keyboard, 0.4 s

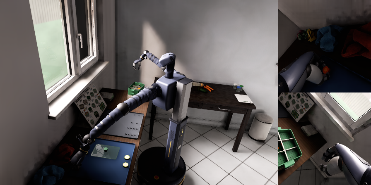R 15 830 2260, 0 100 0, -99 0 -16, 14, tips 15 32 125, 21 61 125, 4 61 126, -12 62 122, -28 63 109. L -373 1097 964, 0 100 0, 63 0 77, 10, tips 15 -29 124, 15 -64 125, 7 -43 71, -9 -40 63, -21 -39 57. Base. Camera 1119, 2 45 89, 100 -5 0

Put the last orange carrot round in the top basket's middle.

R> x1 L> d6 r26 w28 e3 x10 thumb -1 5 2 index -1 -4 2 middle 0 0 -4 ring -1 0 -4 little 0 -1 -3
